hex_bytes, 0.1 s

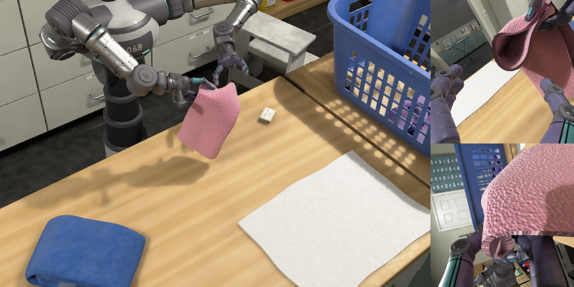R 31 855 1032, 93 31 22, -30 95 -7, 3, tips 0 -8 98, 8 7 98, -8 5 98. L 87 875 1115, 9 6 -99, -85 52 -4, 71, tips 0 41 96, 8 -41 97, -8 -41 97. Camera 1076, 4 71 70, 100 -5 0

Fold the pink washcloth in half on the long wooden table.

800800800800800800FFF8008008008008008008008008007FF7FB8027BF80E8DA245800800800800800800800800800
